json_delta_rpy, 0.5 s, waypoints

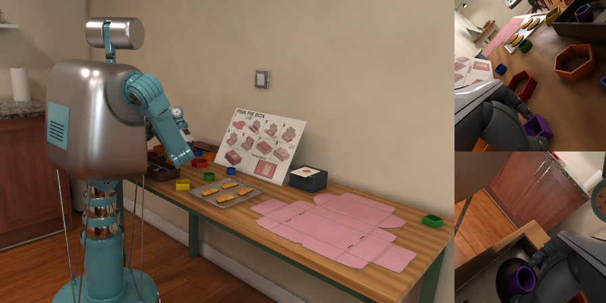R 264 135 33, 0 0 -100, -17 99 0, 31, tips 15 15 124, 15 78 125, 6 44 74. L 502 59 23, 0 1 -100, 5 100 1, 14, tips 15 -25 124, 15 -65 125, 7 -44 67. Base. Camera -640 -1313 562, 70 66 -28, 70 -72 4

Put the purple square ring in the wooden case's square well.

{"right": {"position": {"x": 27.5, "y": -39.4, "z": 43.8}, "thumb": {"thumb_x": 0.1, "thumb_y": -0.1, "thumb_z": 0.0}, "index": {"index_x": 0.1, "index_y": -0.6, "index_z": 0.0}, "middle": {"middle_x": 0.0, "middle_y": 0.2, "middle_z": 0.3}}, "left": {"position": {"x": 0.4, "y": 0.0, "z": 0.9}, "rotation": {"roll": -0.5, "pitch": 0.0, "yaw": -0.5}, "grip": 0.00, "thumb": {"thumb_x": 1.0, "thumb_y": -13.7, "thumb_z": -3.0}, "index": {"index_x": 2.1, "index_y": 12.0, "index_z": -3.7}, "middle": {"middle_x": 0.0, "middle_y": 0.0, "middle_z": -3.8}}, "base": {"forward": 0.0, "left": 0.5, "turn_left": 0.0}}
